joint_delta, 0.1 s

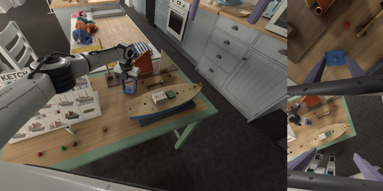R joints 123 16 -89 57 -67 115 -133, 502 -121 474, 0 0 -100, 0 -100 0, 128. L joints 76 12 -93 38 86 -76 19, 619 180 27, 0 1 -100, -13 -99 -1, 64. Torso joints 408. Base. Head 9 51. Camera 146 12 572, 62 10 -77, 16 -99 0

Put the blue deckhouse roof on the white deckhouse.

R502498500496500502498500 L546526481557529470528495 T498
